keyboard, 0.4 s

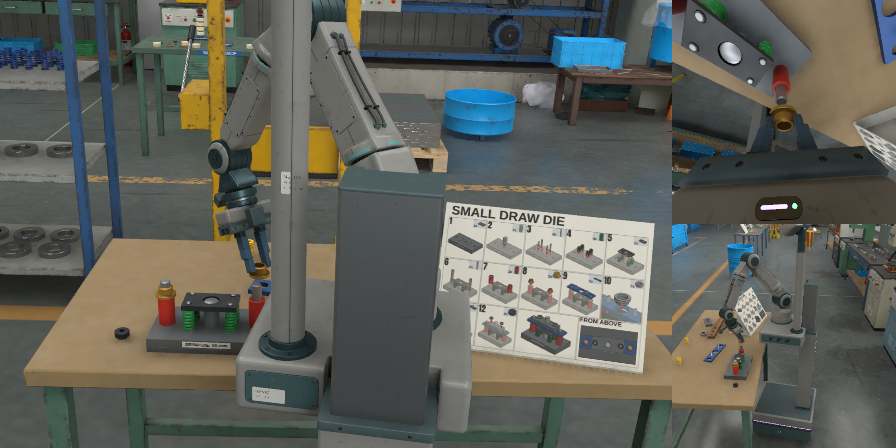R -134 639 1379, 28 91 -30, 73 0 68, 28. Base. Camera 809, 1 37 93, 100 -3 0

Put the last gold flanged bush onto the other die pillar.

> a4 f8 x10
